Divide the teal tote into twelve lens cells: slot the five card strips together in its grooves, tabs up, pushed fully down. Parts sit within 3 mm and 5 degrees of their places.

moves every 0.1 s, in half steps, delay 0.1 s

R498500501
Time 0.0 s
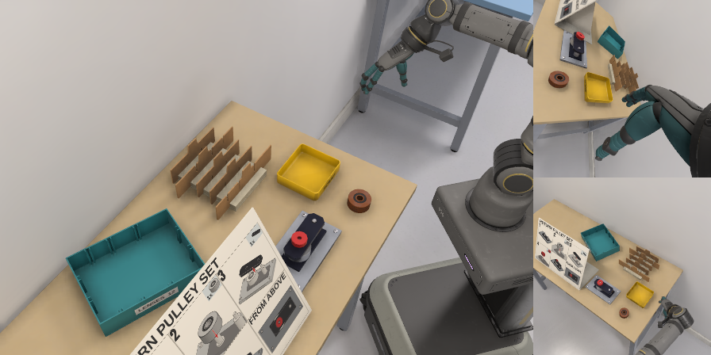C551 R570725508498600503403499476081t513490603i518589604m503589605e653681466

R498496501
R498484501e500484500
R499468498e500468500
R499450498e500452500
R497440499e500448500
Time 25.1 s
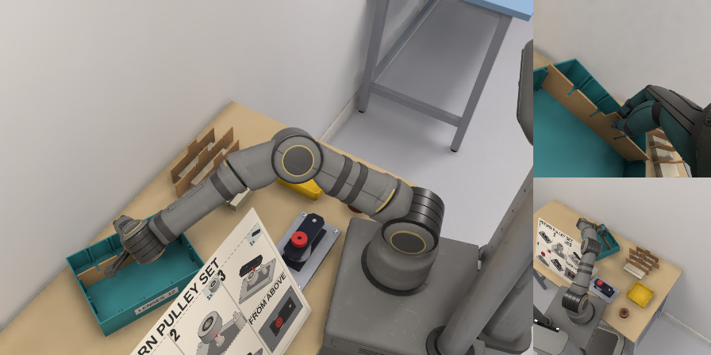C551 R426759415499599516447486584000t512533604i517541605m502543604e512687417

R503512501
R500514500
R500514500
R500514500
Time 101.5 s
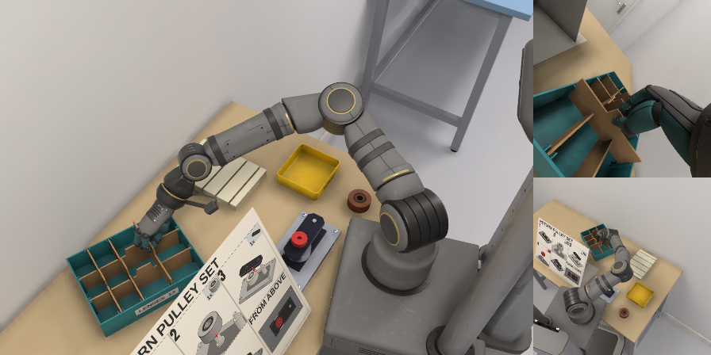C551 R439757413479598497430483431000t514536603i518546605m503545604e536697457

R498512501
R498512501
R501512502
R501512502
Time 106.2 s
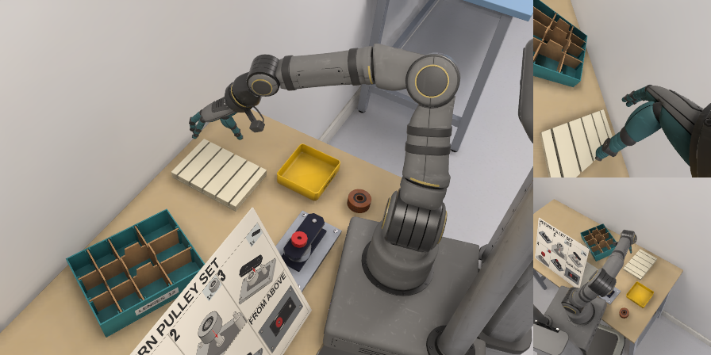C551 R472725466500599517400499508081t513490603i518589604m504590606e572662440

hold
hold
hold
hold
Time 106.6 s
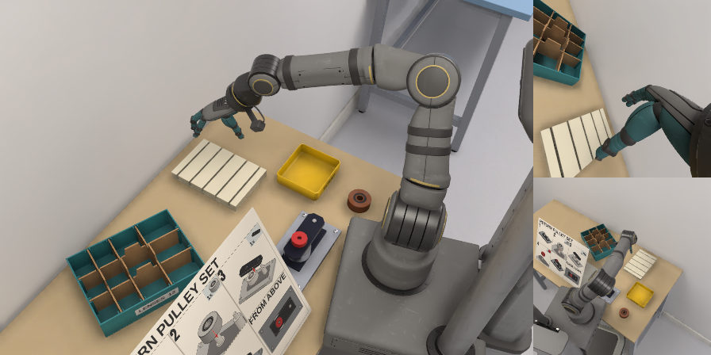C551 R472725466500598517400499509081t513490603i518589604m504590606e572662440

hold
hold
hold
hold
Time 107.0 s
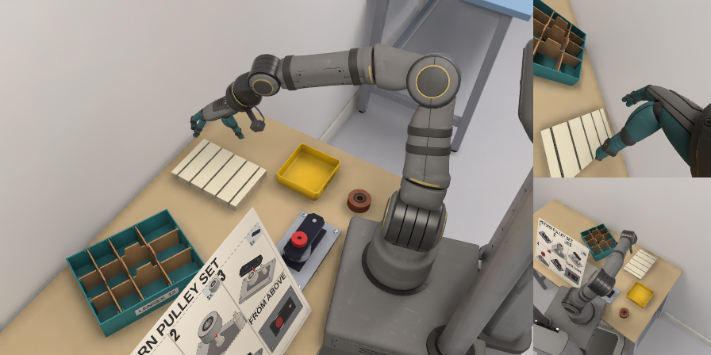C551 R472725466500598517400499509081t513490603i518589604m504590606e572662440

done
